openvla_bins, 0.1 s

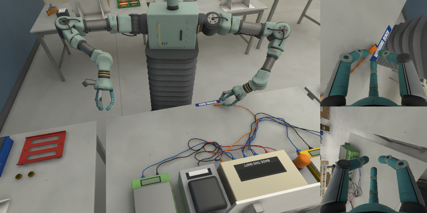R -290 6 957, -3 100 2, 7 -1 100, 27, tips 0 -21 146, 19 11 147, -18 11 147. L 403 -37 1203, -68 44 59, -73 -49 -47, 26, tips 0 21 146, 18 -11 147, -18 -10 146. Base. Camera 934, -4 -66 -75

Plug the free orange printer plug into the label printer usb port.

128 128 128 128 128 128 48 128 128 128 128 128 128 128 128 128 124 131 132 128 128 127 47 128 128 128 128 128 128 128 128 128 128 128 128
